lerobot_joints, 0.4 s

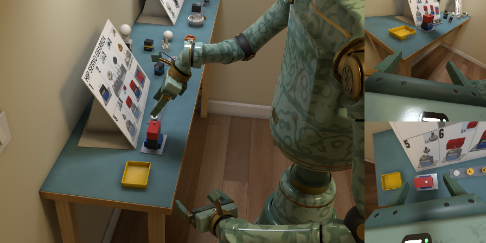R joints 28 27 -41 113 50 -109 -93, 479 -171 150, 52 -2 -85, -10 -99 -4, 84. L joints -3 33 -22 88 129 -55 92, 366 149 51, 35 -89 -29, -93 -36 -4, 110. Torso joints 466. Base. Camera 480 1037 982, -6 -80 -60, -100 5 2
{"right_j1.pos": 27.6, "right_j2.pos": 27.4, "right_j3.pos": -41.1, "right_j4.pos": 112.6, "right_j5.pos": 50.1, "right_j6.pos": -109.1, "right_j7.pos": -92.8, "right_grip.pos": 76, "left_j1.pos": -3.1, "left_j2.pos": 33.3, "left_j3.pos": -22.2, "left_j4.pos": 88.1, "left_j5.pos": 128.7, "left_j6.pos": -55.3, "left_j7.pos": 92.0, "left_grip.pos": 100, "t1.pos": 465.9, "forward.pos": 0.0, "left.pos": 0.0, "turn_left.pos": 0.0}

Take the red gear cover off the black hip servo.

{"right_j1.pos": 31.0, "right_j2.pos": 19.8, "right_j3.pos": -42.3, "right_j4.pos": 99.9, "right_j5.pos": 52.8, "right_j6.pos": -114.1, "right_j7.pos": -88.9, "right_grip.pos": 76, "left_j1.pos": -3.1, "left_j2.pos": 33.3, "left_j3.pos": -22.2, "left_j4.pos": 88.1, "left_j5.pos": 128.8, "left_j6.pos": -55.4, "left_j7.pos": 92.0, "left_grip.pos": 100, "t1.pos": 465.9, "forward.pos": 0.0, "left.pos": 0.0, "turn_left.pos": 0.0}
